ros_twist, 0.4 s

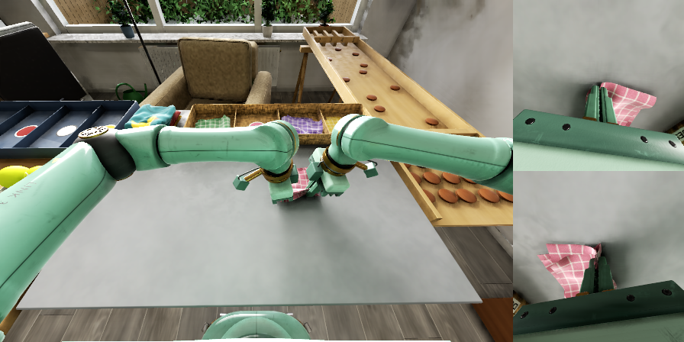R 473 -153 789, 4 18 -98, -99 -10 -6, 3. L 460 -66 790, 8 -17 -98, 99 12 6, 2. Base. Head 0 52. Camera 217 0 1205, 62 0 -78, 0 -100 0

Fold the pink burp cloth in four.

right_twist: {linear: {x: 0.029, y: 0.008, z: 0.068}, angular: {x: -0.02, y: 0.07, z: 0.02}}
right_gripper: {position: 0.002}
left_twist: {linear: {x: 0.034, y: 0.009, z: 0.068}, angular: {x: 0.00, y: 0.06, z: 0.00}}
left_gripper: {position: 0.000}
cmd_vel: {linear: {x: 0.000, y: 0.000}, angular: {z: 0.000}}
head: {pan: 0.00, tilt: 0.00}
